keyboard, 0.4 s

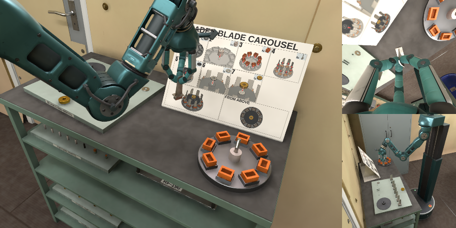R 35 343 641, 0 100 1, -24 1 -97, 0, tips 0 -6 151, 10 6 152, -6 3 152. Base. Camera 523, 2 59 80, 100 -4 0

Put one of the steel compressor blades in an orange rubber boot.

> d84 f31 s53 k1 e7 l1 z25
